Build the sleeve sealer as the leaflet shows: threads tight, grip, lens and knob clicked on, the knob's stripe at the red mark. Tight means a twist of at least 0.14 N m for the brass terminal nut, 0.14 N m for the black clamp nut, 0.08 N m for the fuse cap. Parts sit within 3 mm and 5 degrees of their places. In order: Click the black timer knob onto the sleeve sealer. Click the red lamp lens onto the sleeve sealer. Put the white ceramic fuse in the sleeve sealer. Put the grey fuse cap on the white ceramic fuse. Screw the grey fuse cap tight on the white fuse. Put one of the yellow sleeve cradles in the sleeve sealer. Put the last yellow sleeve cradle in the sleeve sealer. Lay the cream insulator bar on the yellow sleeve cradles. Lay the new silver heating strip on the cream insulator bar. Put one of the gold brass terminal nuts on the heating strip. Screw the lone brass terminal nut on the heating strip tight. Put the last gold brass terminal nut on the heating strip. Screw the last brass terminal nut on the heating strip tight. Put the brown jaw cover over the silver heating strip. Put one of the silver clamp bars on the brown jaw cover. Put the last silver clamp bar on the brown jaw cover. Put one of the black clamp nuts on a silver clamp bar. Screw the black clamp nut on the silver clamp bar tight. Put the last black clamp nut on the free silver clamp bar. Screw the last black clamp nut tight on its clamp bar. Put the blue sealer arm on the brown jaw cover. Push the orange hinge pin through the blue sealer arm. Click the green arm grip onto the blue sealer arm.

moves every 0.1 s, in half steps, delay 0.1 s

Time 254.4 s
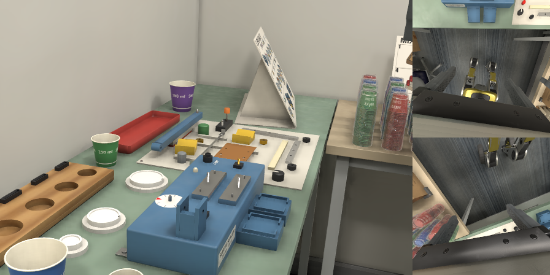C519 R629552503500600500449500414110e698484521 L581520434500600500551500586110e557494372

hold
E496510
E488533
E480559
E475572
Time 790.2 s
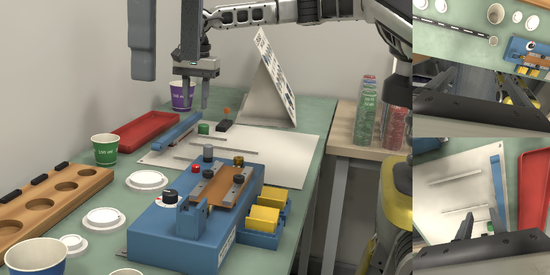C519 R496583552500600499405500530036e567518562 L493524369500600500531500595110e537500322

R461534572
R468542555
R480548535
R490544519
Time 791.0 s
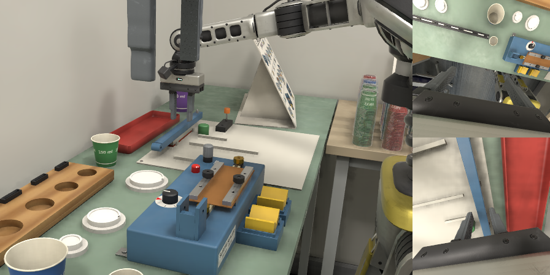C519 R487597570500600500405500530036e555525553 L493524369500600500531500595110e537500322

hold
hold
R501510502
R501520502
R500526500500502500500
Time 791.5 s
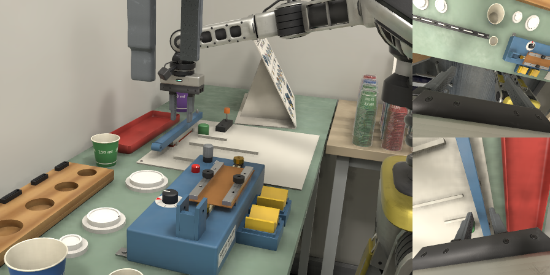C519 R487598570500600500405500530036e555525553 L493524369500600500531500595110e537500322

R499524498
R500518500
R500512500
R500508500
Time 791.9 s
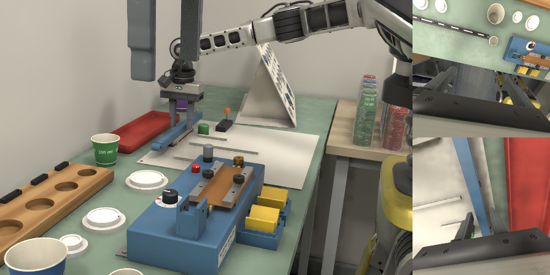C519 R487603570500600500405500531036e554528551 L493524369500600500531500595110e537500322

hold
hold
hold
R500500500500500500464
hold
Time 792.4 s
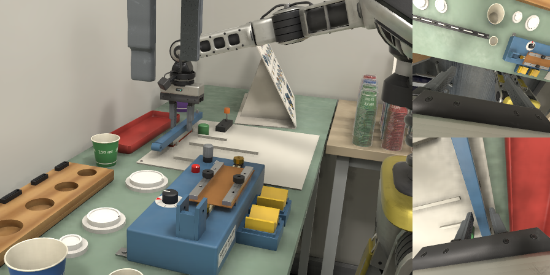C519 R487604570500600500405500531036e554528551 L493524369500600500531500595110e537500322

hold
hold
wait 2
R500484500
R502462499
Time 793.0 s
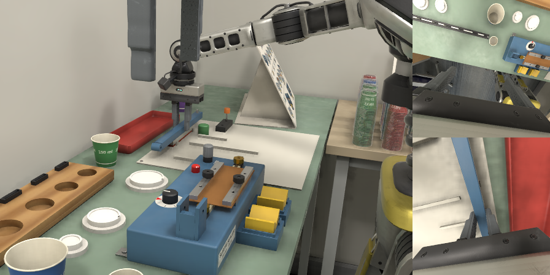C519 R487603570500600500405500531021e554528551 L493524369500600500531500595110e537500322

R502436490
R506422477
R509420461
R513428448500500500500
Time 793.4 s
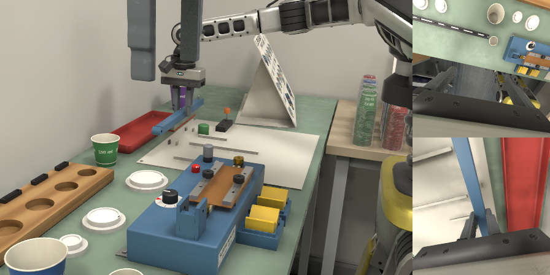C519 R488590567500600500405500531021e558523555 L493524369500600500531500595110e537500322

R515434442e522464520
R517440439
R518452432
R517466421
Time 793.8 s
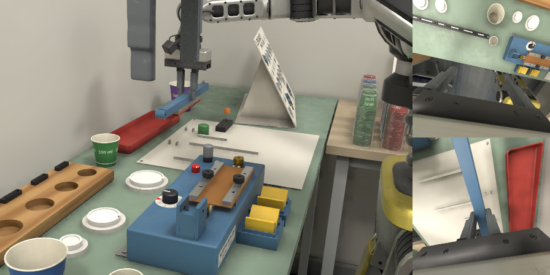C519 R492577554500600501405500531021e563515560 L493524369500600500531500595110e537500322

R517482416
R516494415
R517500412
R519502411
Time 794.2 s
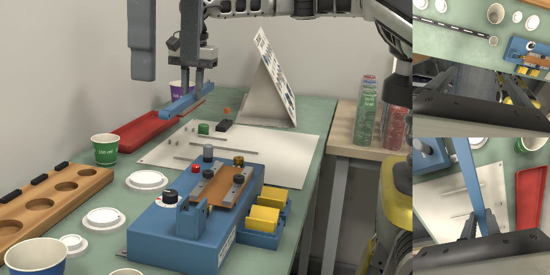C519 R495574536500600500405500531021e563514560 L493524369500600500531500595110e537500322

R520502413
R518502414
R518502414
R517500412
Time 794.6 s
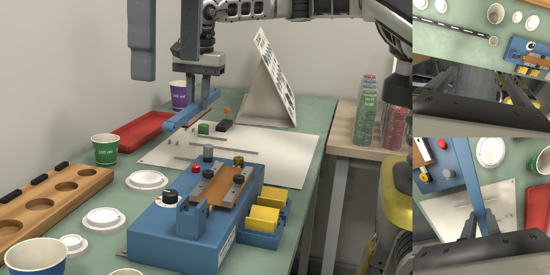C519 R499575518500600500405500531021e560515558 L493524369500600500531500595110e537500322

R518498414
R516496415
R517496416e464498469
R519496415e462496466
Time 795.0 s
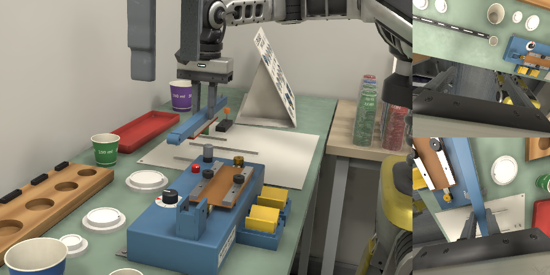C519 R502575499500600500405500531021e553516553 L493524369500600500531500595110e537500322

R518496414
R519496411
R517496412
R520496413
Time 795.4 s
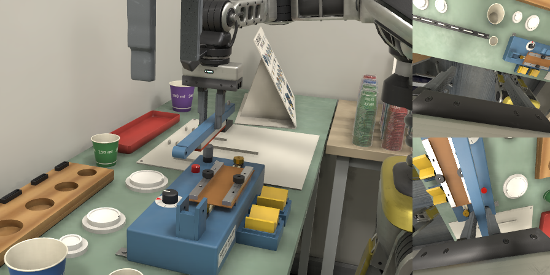C519 R507574478500600500405500531021e542517541 L493524369500600500531500595110e537500322

R520498415
R520500417
R517510430
R516520444
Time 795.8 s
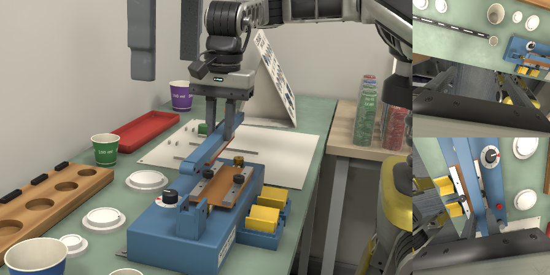C519 R510574463500600500405500531021e536518532 L493524369500600500531500595110e537500322

R511526465
R508524480
R504518491
R500508496
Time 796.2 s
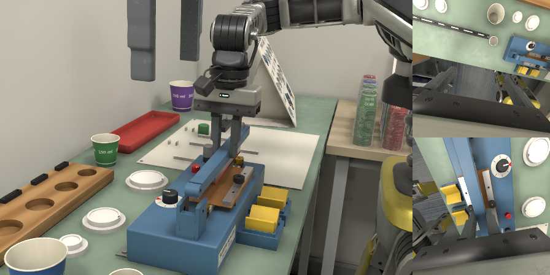C519 R513580456500600500405500531021e533521525 L493524369500600500531500595110e537500322

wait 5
R500500500
hold
R500502500
R499502498
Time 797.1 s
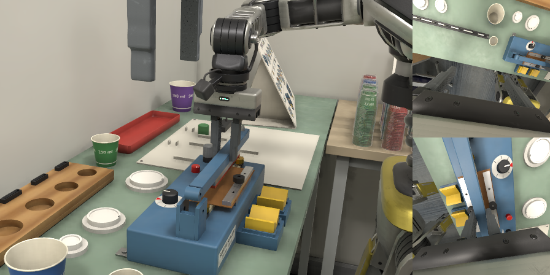C519 R512580456500600500405500531021e533522525 L493524369500600500531500595110e537500322

R499504498
hold
R500504500
R500504500
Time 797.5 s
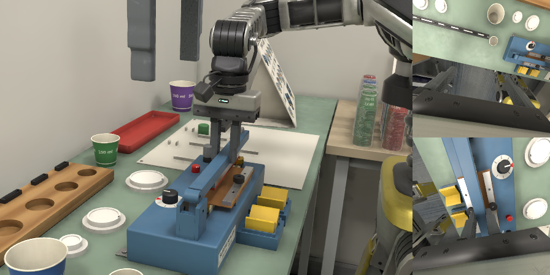C519 R512581456500600500405500531021e533522524 L493524369500600500531500595110e537500322

R502506499
R502508499
R500508500
R500508500
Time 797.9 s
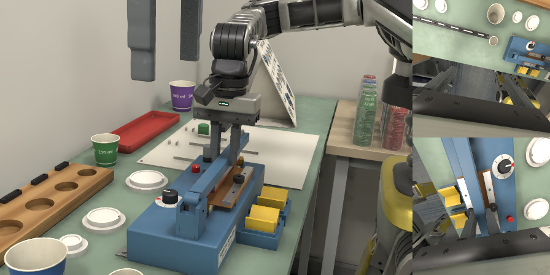C519 R512583455500600500405500531021e533523524 L493524369500600500531500595110e537500322

R500508500
R500508500
R500506500
R500506500
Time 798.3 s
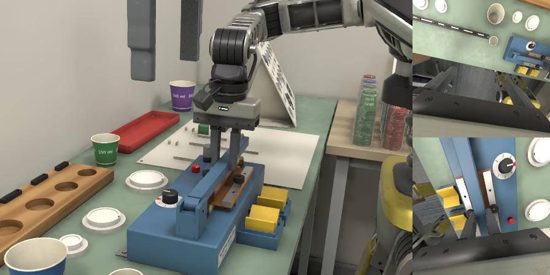C519 R512585455500600500405500531021e533524524 L493524369500600500531500595110e537500322

R500506500
R500504500
R500504500
hold
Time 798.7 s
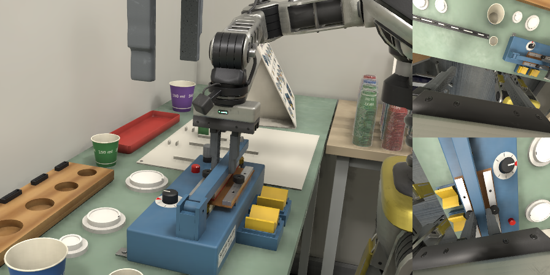C519 R512586456500600500405500531021e533525524 L493524369500600500531500595110e537500322

R500502500
hold
R500502500
hold
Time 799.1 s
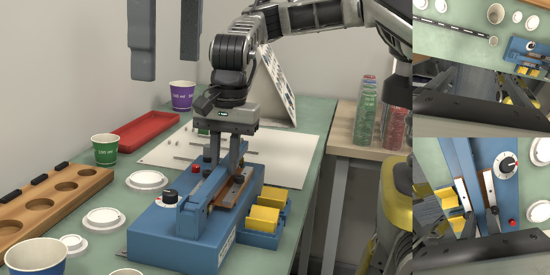C519 R512587455500600500405500531021e533525524 L493524369500600500531500595110e537500322

R503502501
hold
hold
R500498500
hold
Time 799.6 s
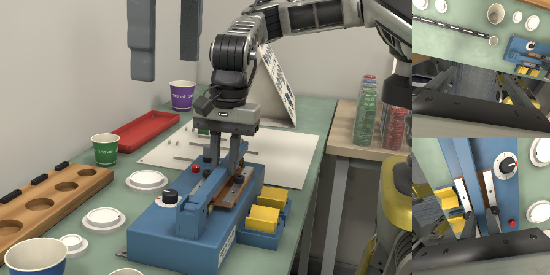C519 R512587455500600500405500531021e533525524 L493524369500600500531500595110e537500322

R500498500
hold
hold
hold
R501500502
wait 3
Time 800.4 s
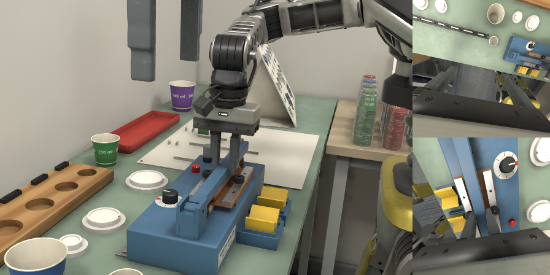C519 R512587456500600500405500531021e533525524 L493524369500600500531500595110e537500322

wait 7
R502502499500500500515
R502502499500500500513
hold
hold
